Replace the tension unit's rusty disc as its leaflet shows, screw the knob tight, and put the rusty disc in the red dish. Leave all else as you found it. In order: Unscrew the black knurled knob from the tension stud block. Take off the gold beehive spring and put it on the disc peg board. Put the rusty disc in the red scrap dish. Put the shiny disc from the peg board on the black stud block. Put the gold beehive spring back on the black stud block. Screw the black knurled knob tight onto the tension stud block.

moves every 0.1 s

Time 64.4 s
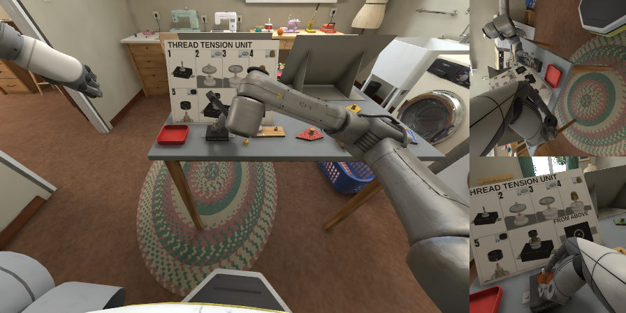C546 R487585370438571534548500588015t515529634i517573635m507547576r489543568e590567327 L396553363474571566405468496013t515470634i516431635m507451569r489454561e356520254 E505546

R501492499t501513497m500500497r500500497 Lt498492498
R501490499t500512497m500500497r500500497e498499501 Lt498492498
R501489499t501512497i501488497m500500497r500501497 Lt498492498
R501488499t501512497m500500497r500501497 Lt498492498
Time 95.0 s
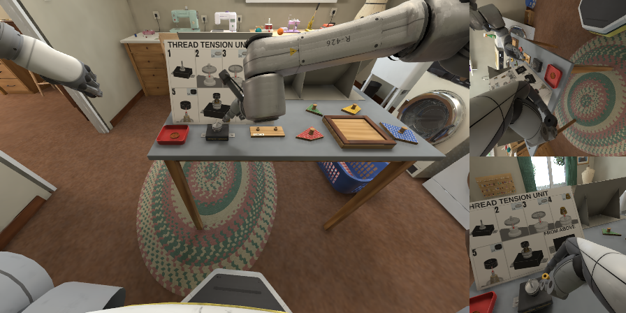C546 R497573365440573533549500587003t516537634i518564636m507548568r489546560e595509317 L396553363474571566405468496013t515470634i516431635m507451569r489454561e356520254 E505546

R495499502 Lt498492498
R490499504 Lt498492498
R487499506 Lt498492498
R486499506 Lt498492498
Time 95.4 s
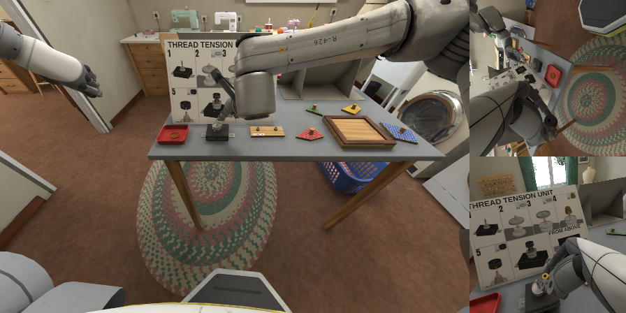C546 R492573368440573533548500587003t516537634i518564636m507548568r489546560e591510319 L396553363474571566405468496013t515470634i516431635m507451569r489454561e356520254 E505546

R487499506 Lt498492498
R489499505 Lt498492498
R493500503 Lt498492498
R496503501 Lt498492498
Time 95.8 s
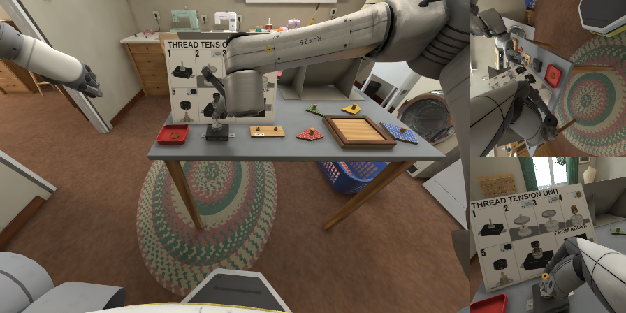C546 R487574370440573533549500587003t516537634i518564636m507548568r489546560e586511321 L396553363474571566405468496013t515470634i516431635m507451569r489454561e356520254 E505546

R498505500 Lt498492498
R500506500 Lt498492498
R501506499 Lt498492498
R501506498 Lt498492498
